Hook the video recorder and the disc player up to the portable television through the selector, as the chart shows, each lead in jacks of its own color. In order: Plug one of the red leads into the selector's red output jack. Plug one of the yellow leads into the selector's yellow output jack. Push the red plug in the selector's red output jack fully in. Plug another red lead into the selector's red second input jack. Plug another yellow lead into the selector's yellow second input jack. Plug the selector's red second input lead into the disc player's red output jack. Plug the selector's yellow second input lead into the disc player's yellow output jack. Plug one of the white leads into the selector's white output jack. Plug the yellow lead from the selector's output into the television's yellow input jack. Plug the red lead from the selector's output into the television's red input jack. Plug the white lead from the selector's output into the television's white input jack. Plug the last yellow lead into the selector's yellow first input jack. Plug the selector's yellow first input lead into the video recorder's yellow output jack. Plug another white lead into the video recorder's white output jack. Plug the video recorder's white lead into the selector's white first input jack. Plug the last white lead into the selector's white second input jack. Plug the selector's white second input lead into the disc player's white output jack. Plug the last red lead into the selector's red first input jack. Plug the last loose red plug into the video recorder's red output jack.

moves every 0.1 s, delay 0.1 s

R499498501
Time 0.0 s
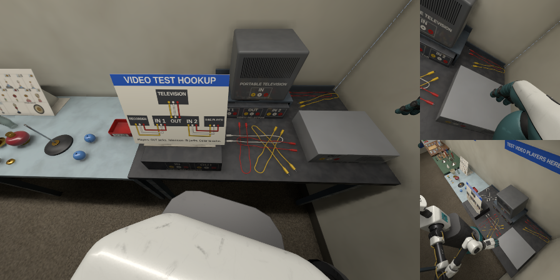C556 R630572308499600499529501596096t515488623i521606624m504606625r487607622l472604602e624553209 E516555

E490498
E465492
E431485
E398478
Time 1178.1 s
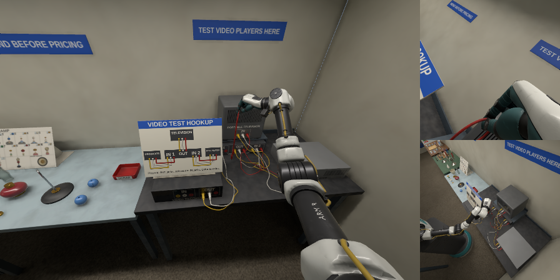C534 R539573427461578548437439548000t515544625i517550625m507545563r490543556l478542551e564582322 E479532

R500507496498500503500
R501513494497499505500
R501514492497498505500
R503513486496496504500
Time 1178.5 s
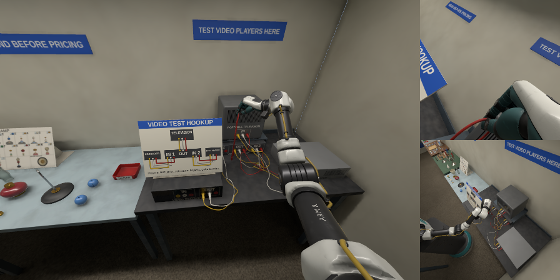C534 R539576427458578546439438550000t515544625i517550625m507545563r490543556l478542551e566584321 E479532

R504509481495495503500
R505507477495494502500
R506507477494494501500
R507508478495494500500
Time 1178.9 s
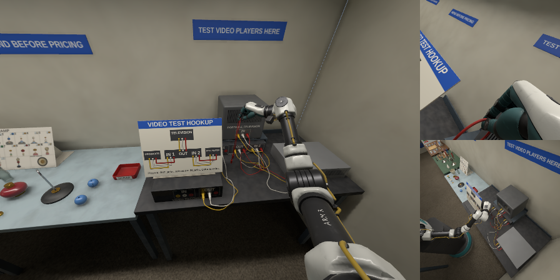C534 R540581420452579538439438550000t515544625i517550625m507545563r490543556l478542551e572587317 E479532

R507508480495494499500
R507508479494494498500
R506507479494494498500
R507508478494494498500
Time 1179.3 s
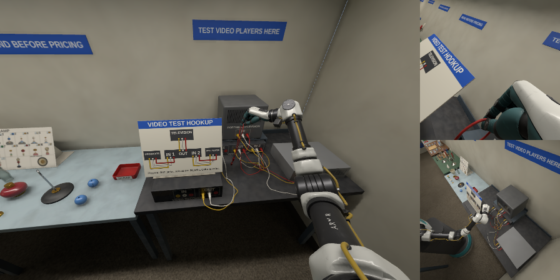C534 R543585412450582529435443549000t515544625i517550625m507545563r490543556l478542551e577588314 E479532

R507508479495494498500
R507509480495495497500
R507510481494496497500
R507512481494496497500
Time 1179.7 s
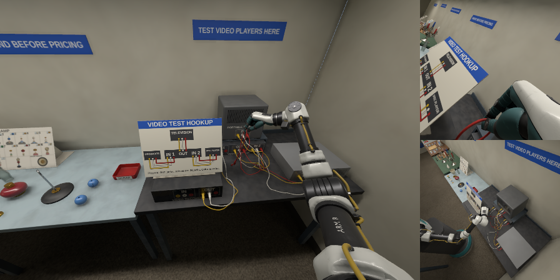C534 R546589404451585519429448548000t515544625i517550625m507545563r490543556l478542551e582589311 E479532

R508512482494496498500
R507512482494496498500
R507512482494496498500
R506512481494496497500
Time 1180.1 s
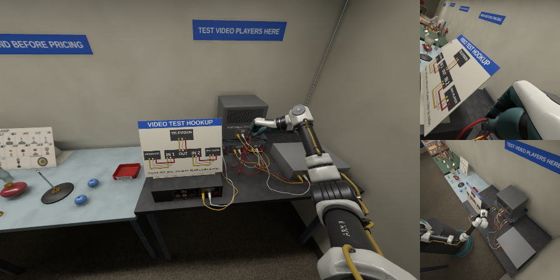C534 R549595397453588509425455548000t515544625i517550625m507545563r490543556l478542551e587589307 E479532

R506511481494496497500
R505511482494496497500
R506511482493496497500
R505512481493496497500
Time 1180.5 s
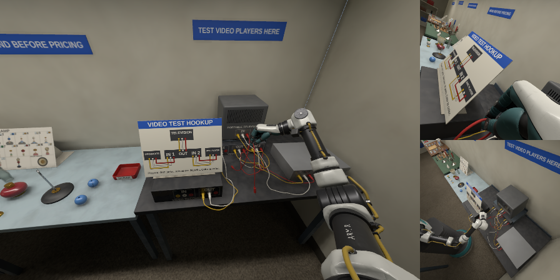C534 R552600390456590499421461548000t515544625i517550625m507545563r490543556l478542551e590589304 E479532

R505512481494496498500
R506512480494496498500
R506512481494496497500
R505510482494496497500
